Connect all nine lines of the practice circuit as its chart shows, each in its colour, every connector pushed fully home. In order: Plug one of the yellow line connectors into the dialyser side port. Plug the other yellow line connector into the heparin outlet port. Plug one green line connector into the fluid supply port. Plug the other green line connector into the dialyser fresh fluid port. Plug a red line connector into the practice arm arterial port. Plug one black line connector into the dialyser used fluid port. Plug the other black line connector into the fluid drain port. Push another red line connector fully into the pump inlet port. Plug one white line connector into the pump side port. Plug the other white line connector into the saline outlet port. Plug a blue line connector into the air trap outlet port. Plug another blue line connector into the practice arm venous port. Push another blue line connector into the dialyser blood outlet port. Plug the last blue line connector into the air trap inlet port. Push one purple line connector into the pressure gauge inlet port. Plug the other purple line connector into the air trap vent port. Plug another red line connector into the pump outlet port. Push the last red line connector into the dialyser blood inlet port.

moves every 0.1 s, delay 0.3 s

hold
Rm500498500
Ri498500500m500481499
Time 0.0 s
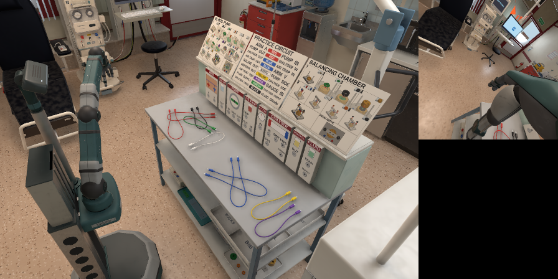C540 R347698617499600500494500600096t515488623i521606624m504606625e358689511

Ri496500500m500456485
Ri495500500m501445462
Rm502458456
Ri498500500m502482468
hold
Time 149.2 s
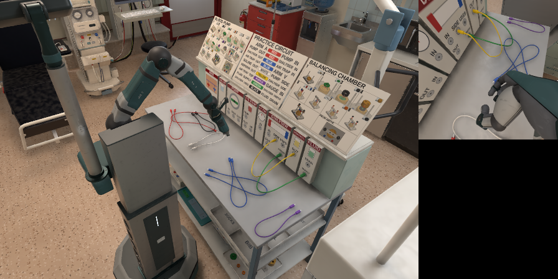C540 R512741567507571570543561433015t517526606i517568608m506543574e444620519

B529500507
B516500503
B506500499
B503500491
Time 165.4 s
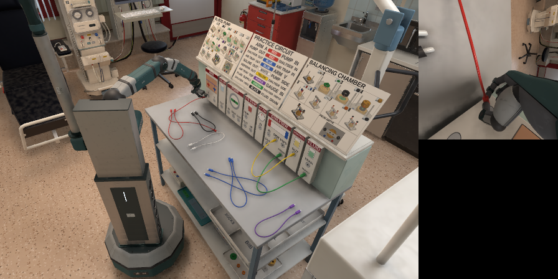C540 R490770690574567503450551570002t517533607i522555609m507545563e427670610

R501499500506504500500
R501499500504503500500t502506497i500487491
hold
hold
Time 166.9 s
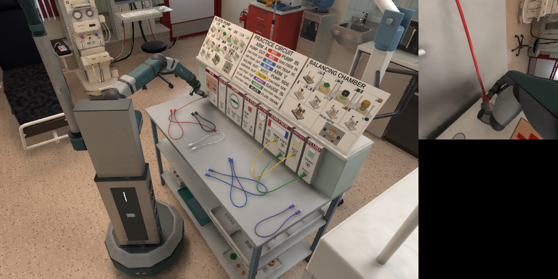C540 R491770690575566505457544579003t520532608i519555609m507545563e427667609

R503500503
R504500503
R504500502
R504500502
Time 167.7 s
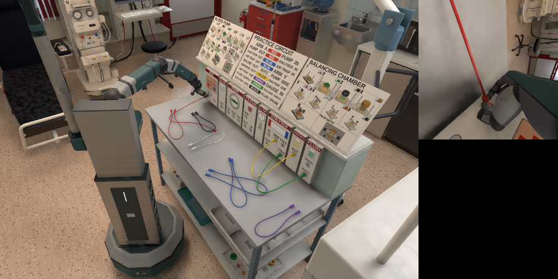C540 R492771692575566505456544579003t520532608i519555609m507545563e428671610

R503499501500500500500t499516489i504481485
Rt499518489i505479484
hold
R503499500t499518488
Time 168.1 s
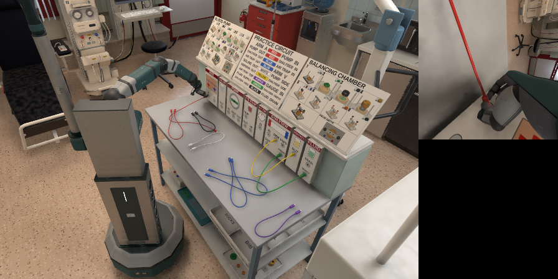C540 R493771692575566505456544579003t520532608i519555609m507545563e428671610

R503497499i505480484
R504495498
R505494498
R506494498
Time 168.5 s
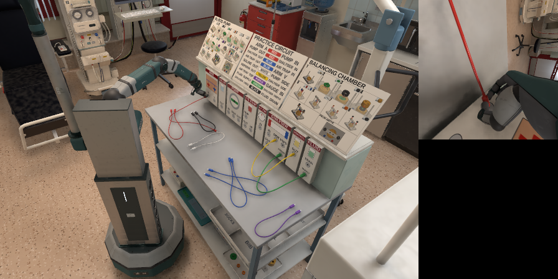C540 R493771692575566505456544578003t519532608i519555609m507545563e428670610

R507495499
R509496500
R511496501
R512495502500501499500
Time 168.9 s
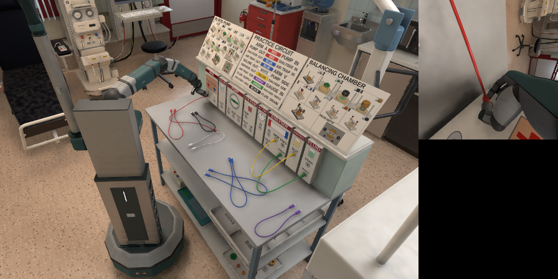C540 R493770692575566504456545578003t518533608i519556609m507545563e428670609

R512495502t502518487i505479486
R512495501
hold
R508496499
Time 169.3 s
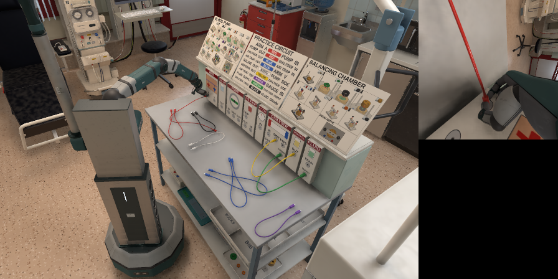C540 R494770693575566504456545578003t519533607i519556608m507545563e428672610

R501500499500500500500
hold
hold
R502499498
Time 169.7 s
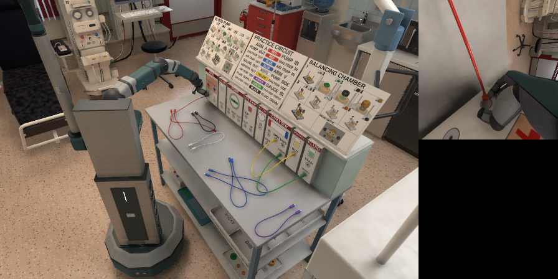C540 R495769693575566504456545578003t520533607i518556609m507545563e428672610

R502499499
hold
Rt499513493i503484491
R501500498t500504498i501495498
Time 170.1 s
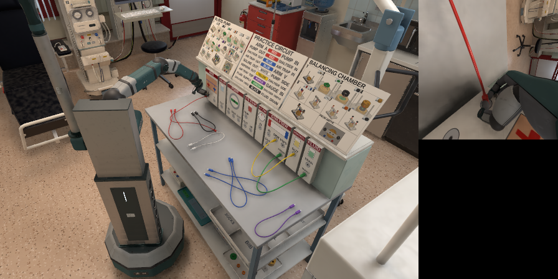C540 R495770693575566504456545578003t520533607i518556609m507545563e428672610

Rt500499500i500501500
R500500498t500496501i499504499
Rt500494501i499507499
R499500499500500500500t498490500i498513498m500499505
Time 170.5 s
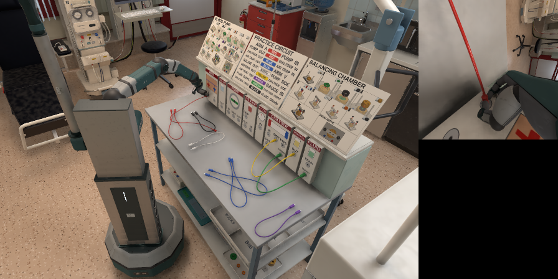C540 R495769693575566504456545578003t520533607i519557609m507545563e428672610

Rt498495499i499509499m500499506
Rt498499499i500504500m500500506
Rt499502499m500500506
Ri500499500m500499505
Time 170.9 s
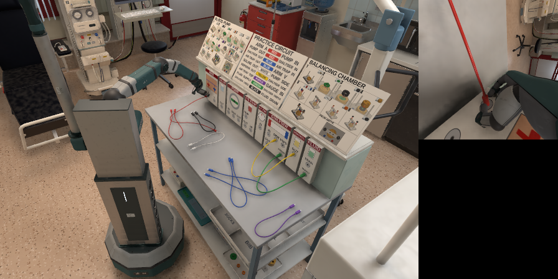C540 R494770693575566504456545578017t519524608i517568608m507544567e428671610

R500499499m500499504
Rt499500500
R501500500
hold
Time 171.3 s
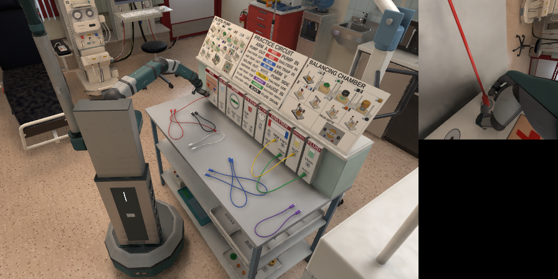C540 R494769692575566504456545578015t518526607i517568608m507543573e428671609

hold
R494495498t499493500i499507500
R486490496500499500500t497486507i498514507
R479484492500498500500t497485508
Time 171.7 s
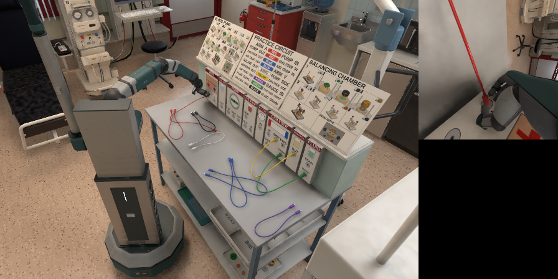C540 R494769692575566504456545578015t517526607i517568608m507543574e428671609

R474480487500498500500t498490507i499510507
R471475482500498500500t499495503
R470471477500499501500i500502501
R476471470501504503500
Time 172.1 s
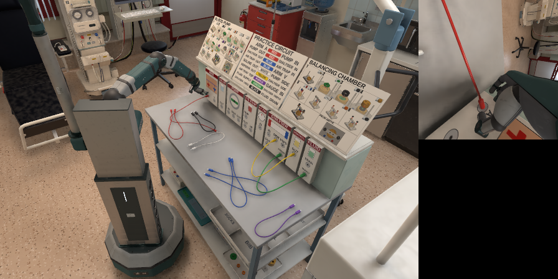C540 R486763689575566506454545577037t514511614i515582615m507543574e425659608

R484475465503509505500t501500500
R495482463504513506500
R504488463505515507500
R508491465505516507500
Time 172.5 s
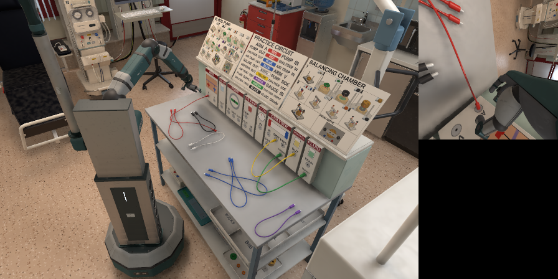C540 R476752677573568505457541580039t514509615i515584616m507543574e419640601

R509493467505516507500
R510494468505516506500
R512494468505515506500
R511494468505515506500
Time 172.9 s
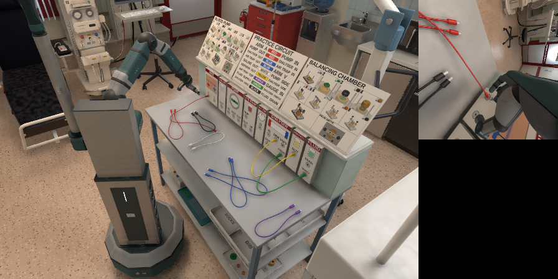C540 R478747660565576494475529592039t515509615i515584616m507543574e419631593

R510494469506516506500
R509493469506516505500
R510493469506515505500
R510493470506515505500
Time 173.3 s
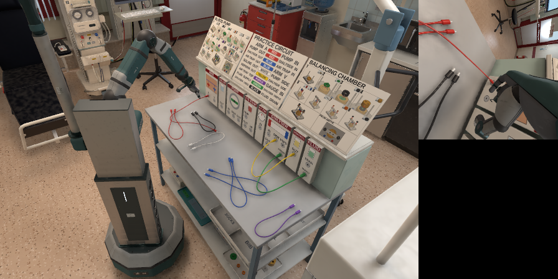C540 R482745647556582486495520598039t515509615i515584616m507543574e421626586

R510494470506515505500
R509495471505515505500
R508495474505513504500
R505497483503508503500
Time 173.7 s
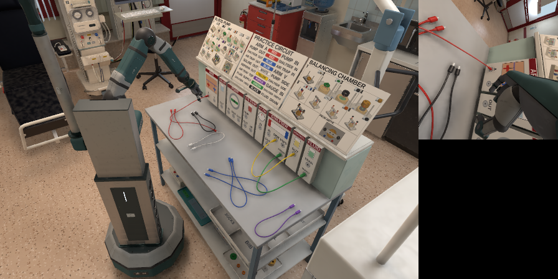C540 R485743636547586483513512598039t515509615i515584616m507543574e421622580

R502499493501503501500
hold
hold
B500500501
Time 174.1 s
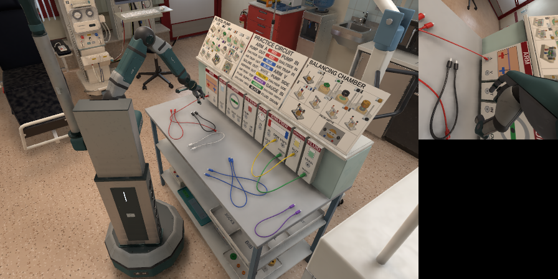C540 R486742629541589481526508596039t515509615i515584616m507543574e422620576

B499500507
B497500518
B495500532
B493500544
R499499500 B492500554
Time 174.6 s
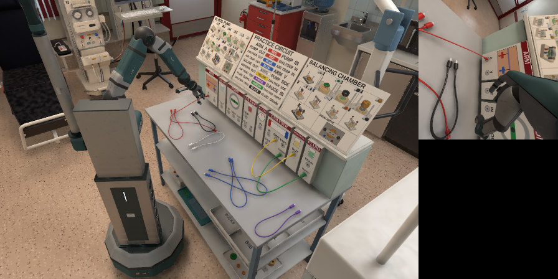C540 R484742631542589482523508597039t515509615i515584616m507543574e421620576

B490499563
R499500501 B489499571
B488499575
B488499577
